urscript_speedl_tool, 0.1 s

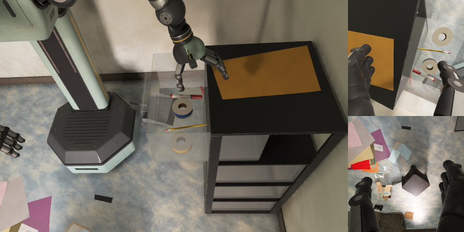R -561 622 354, 0 100 0, 100 0 -2, 126, tips 0 -75 145, 23 74 147, 0 74 147, -23 74 147. L 40 614 560, 34 92 -17, -94 32 -12, 123, tips 0 71 145, 23 -70 146, 0 -69 146, -23 -70 147. Camera 1560, -6 82 57, 100 8 0

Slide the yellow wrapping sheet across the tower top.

speedl(in_tool([0.000, -0.001, 0.000, 0.00, 0.00, 0.00]), a=5) # right
rq_move(0) # right
set_thumb([0.000, 0.000, 0.000]) # right
set_index([0.000, 0.000, 0.000]) # right
set_middle([0.000, 0.000, 0.000]) # right
set_ring([0.000, 0.000, 0.000]) # right
speedl(in_tool([-0.106, -0.136, 0.043, 0.51, -0.41, 0.14]), a=5) # left
rq_move(6) # left
set_thumb([0.000, 0.000, 0.000]) # left
set_index([0.000, 0.000, 0.000]) # left
set_middle([0.000, 0.000, 0.000]) # left
set_ring([0.000, 0.000, 0.000]) # left
